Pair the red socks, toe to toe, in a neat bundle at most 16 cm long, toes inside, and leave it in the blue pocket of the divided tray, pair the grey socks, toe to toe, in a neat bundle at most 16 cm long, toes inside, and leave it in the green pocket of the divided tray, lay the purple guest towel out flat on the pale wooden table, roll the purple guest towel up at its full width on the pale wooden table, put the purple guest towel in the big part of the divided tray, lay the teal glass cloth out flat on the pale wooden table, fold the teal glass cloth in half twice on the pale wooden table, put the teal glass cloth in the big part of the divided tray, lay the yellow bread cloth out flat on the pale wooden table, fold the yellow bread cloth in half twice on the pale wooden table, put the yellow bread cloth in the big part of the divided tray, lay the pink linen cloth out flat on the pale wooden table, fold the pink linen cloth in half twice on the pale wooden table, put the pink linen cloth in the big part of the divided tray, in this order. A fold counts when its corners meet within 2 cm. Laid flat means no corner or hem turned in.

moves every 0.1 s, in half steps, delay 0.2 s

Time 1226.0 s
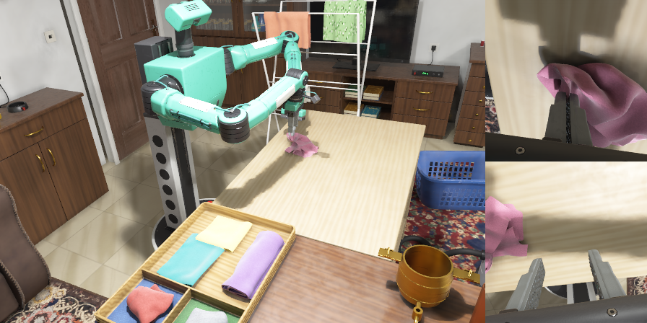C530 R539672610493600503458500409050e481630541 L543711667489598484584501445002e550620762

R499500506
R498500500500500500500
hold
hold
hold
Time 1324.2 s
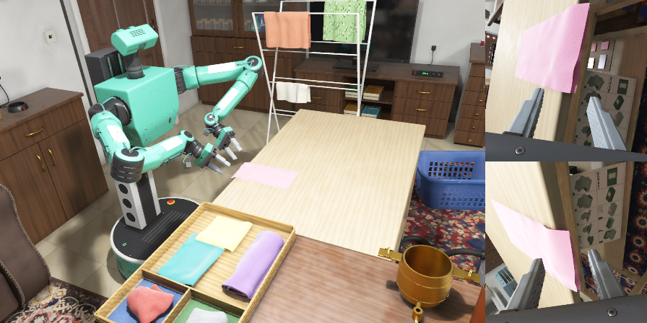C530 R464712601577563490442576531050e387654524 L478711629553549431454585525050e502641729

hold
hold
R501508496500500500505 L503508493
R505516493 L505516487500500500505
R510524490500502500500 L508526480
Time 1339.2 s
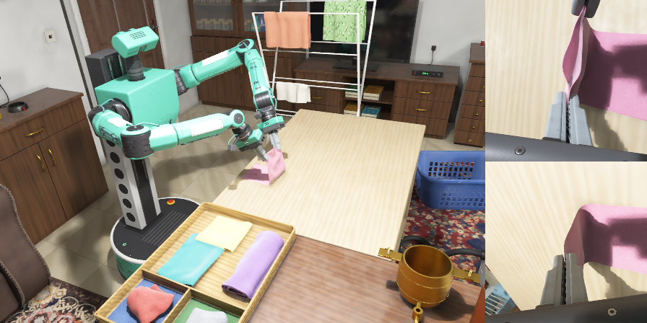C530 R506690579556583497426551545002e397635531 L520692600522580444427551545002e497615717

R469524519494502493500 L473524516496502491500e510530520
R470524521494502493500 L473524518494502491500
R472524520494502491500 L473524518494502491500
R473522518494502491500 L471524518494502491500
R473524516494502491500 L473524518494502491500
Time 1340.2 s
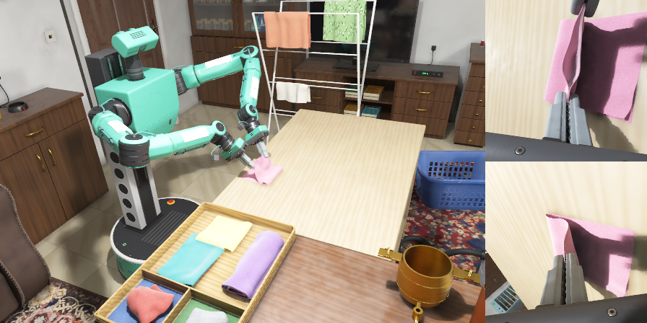C530 R492703588568573487437566542002e394643528 L508705608532570436438567542002e500628728

R480520512496500493500 L479518515497500495500
R484516510497500495500e502510502 L484514510497500495500
R487510507497500497500 L487510507497500495500
L493504504
hold
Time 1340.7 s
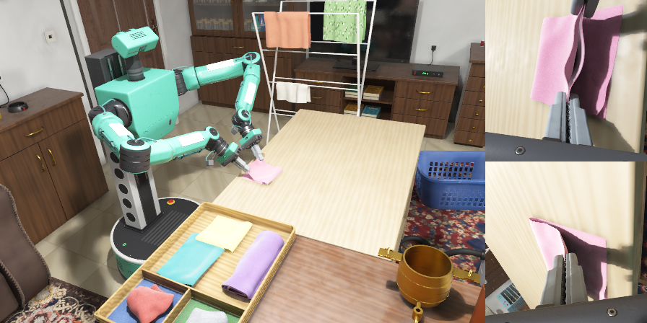C530 R488708591571568485441570539002e394647528 L503710611535566434441570539002e501636731

R498498500
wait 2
R498502502 L498500500
R497506503 L498502502
R495510503 L499506504
R493510506 L497508505
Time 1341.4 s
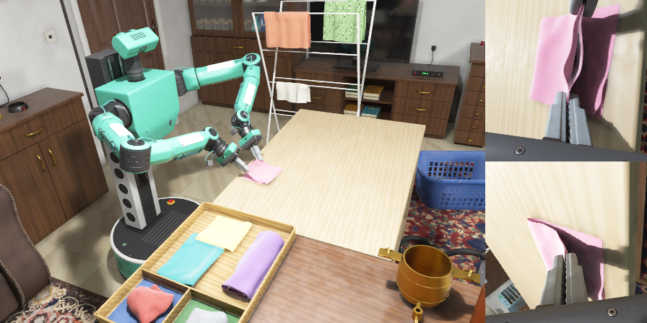C530 R487709591571568485441570539002e394647528 L503710611535566434441571539002e501637731

R495512505500500498500 L495508505500502500500
R495512505 L495508505
R495510503 L495508505
R497506503 L497506503
hold
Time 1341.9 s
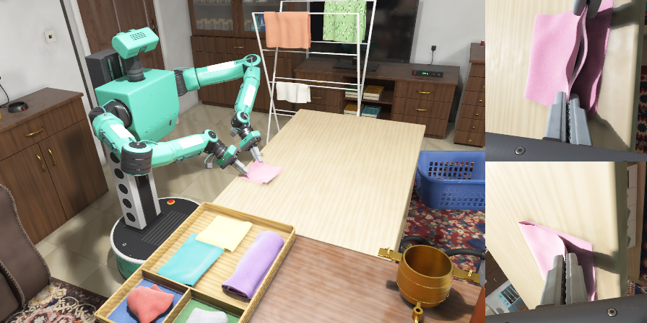C530 R486712592572568485441571539002e395650528 L502712612534566433442571540002e502639732

R498500500
hold
hold
R498494500500500500514 L498496500498500500514
R498492500 L496492501
R495492503 L495492503500500502500
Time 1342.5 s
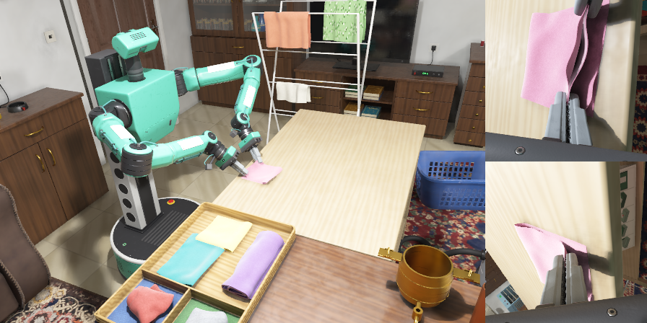C530 R486713592572568485441571539002e394650528 L502713613535566433442571540002e502639732

R491492506 L493492504500500502516
R488494509502500502500 L485494507503500503500
R484496510503500503503 L480496512503500503508
R480496512503500505500 L475498516503500503500
R480496512503500505504 L475498516503500505504
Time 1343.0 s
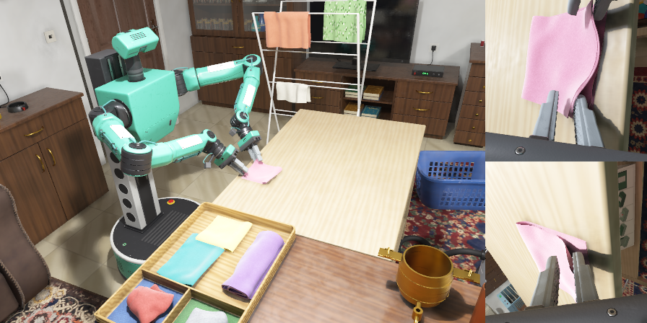C530 R484712593571569486441570540019e394650528 L500712614533567434440569540019e501637733

R482492512506500507500 L478492513506500507500
R486486509506500511505 L482486512506500511505
R486472509509500514500e500466502 L486474509509500514500e491448494
R488462509510500516500 L490464508510500516500e488436492
R489460506509500512500 L489460504509500512500
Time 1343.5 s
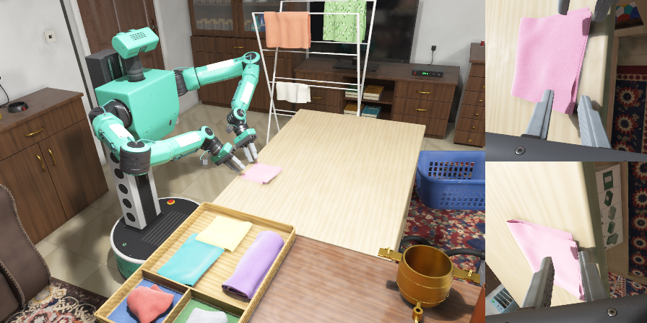C530 R480710596566574489436564543028e394646528 L495710617528572437435563543028e500632734

R495468503506500509500 L491468504508500509500
R497482503503500505500 L494482501505500505500
R498492502502500502505 L498492500500500502505
hold
L498500500500500500497
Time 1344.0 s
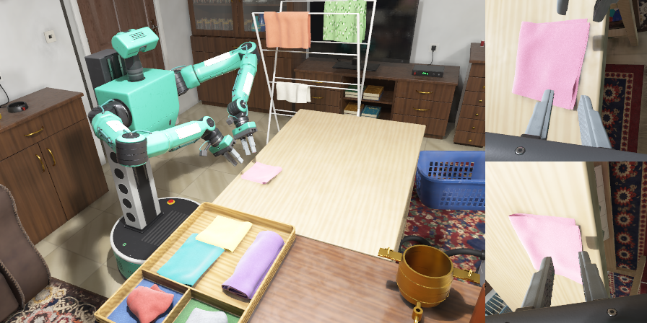C530 R479702597559580493431555546028e393640527 L493703618522578441430554547029e498622733

R498498500500500500497
L498498500
hold
hold
R508494500500502508500 L493498508499500496500
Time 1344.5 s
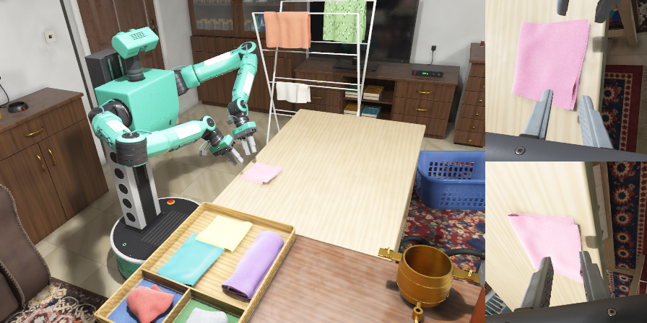C530 R479702597559580494431555547030e393640527 L493703618522578441430554546030e498622733

R518490500501504516505 L487498517496498493507
R531488502503504524500 L481498527493496487500
R537490502504506530503 L478500533490494484505
R543492501507506533500 L474502532490494482500
R543500501508506535500 L473504528488494480504
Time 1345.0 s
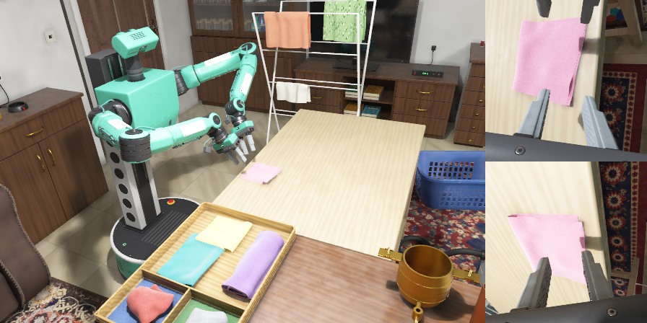C530 R483701597548587494425545549038e399637532 L491703622528574439433560543042e499627738

R541506499506504536500 L472508524487496478500
R541512499503502534505 L472512522487496478504e507548505
R541522499503500534500 L471516518487496476500e509552494
R541532499505500532500 L471522516487496476500e508560488
R533534499503500526500 L478522513490496480500
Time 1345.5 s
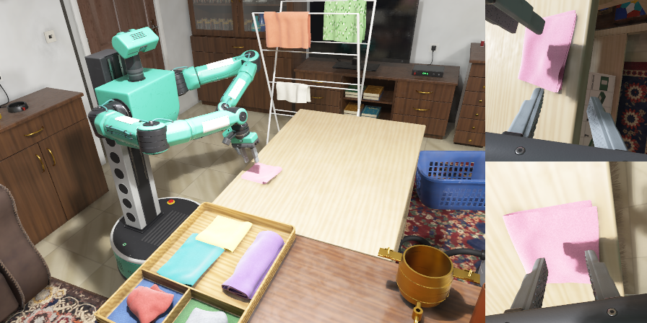C530 R495702597518598497417517554043e413638544 L484705629543561433444576533050e500639741

R523526501502500520500 L484516510491498486500
R510512500
R500504500500500502504 L495502503499500496505
hold
R498498498500500500497 L498500498500500500497
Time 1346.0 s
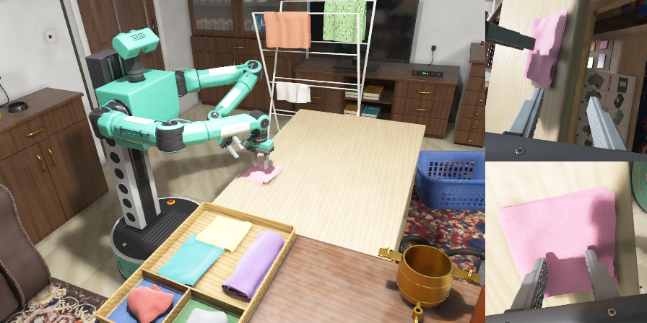C530 R502709597500600500416500554044e421643552 L480709631552549430454585526051e501648740

hold
hold
hold
hold
hold
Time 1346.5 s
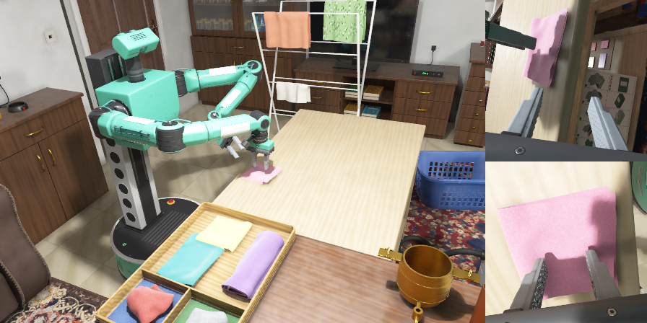C530 R502709597499600500416500554044e421643552 L480709631552549430454585526052e501648740

hold
R498496498 L496498499
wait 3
R500508498
R500518498500500498500
R500524498
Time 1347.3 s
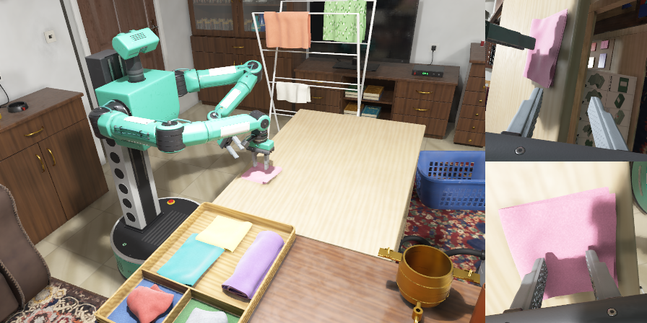C530 R502709597500600500416500554044e421643552 L480709631552549430454585526052e501648739

R498520498
R498512498
hold
hold
hold
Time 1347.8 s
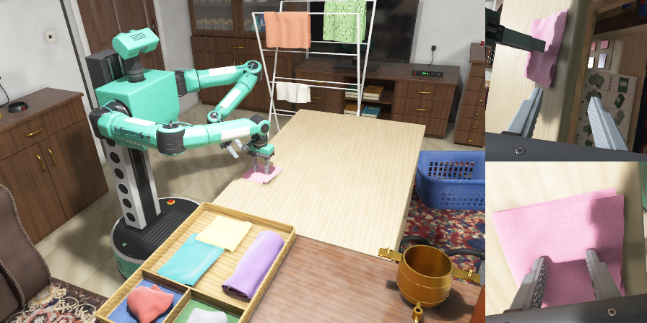C530 R502714597500600499416500554044e421646552 L480709631552549430454585526052e501648739

R498500500
R498504500
R498508500
R498510500
R498508500
R498504500
hold
